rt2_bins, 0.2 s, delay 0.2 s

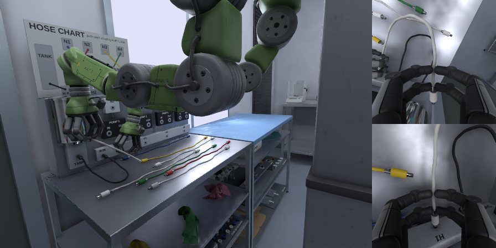R 624 57 891, 4 33 -94, 2 94 33, 2, tips 19 -10 131, 18 8 131, -18 10 131, -18 -9 131. L 551 238 1011, 0 0 -100, -33 94 0, 1, tips 18 7 131, 18 -10 131, -18 -10 130, -18 9 130. Base. Camera -97 490 1163, 63 -75 -18, -77 -63 -5

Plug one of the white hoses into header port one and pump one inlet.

0 129 128 128 128 128 128 255 128 128 128 128 127 127 128 128 128 128 129 128 128 128 128 128 128 128 255 128 128 128 128 128 128 128 128 128 128 128 128 128 128 128
